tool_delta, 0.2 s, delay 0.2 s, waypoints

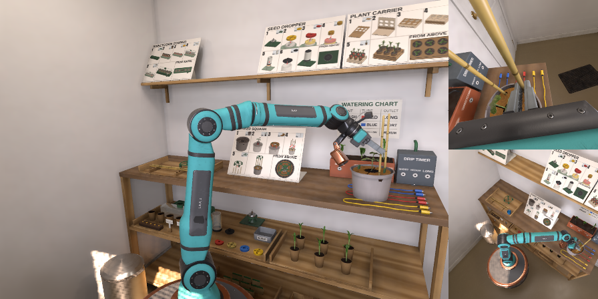R 620 279 1101, 75 61 -26, -33 1 -94, 6. Base. Camera 501, -1 22 98, 100 5 0

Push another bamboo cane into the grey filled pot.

R497501502499500499494 B500500500
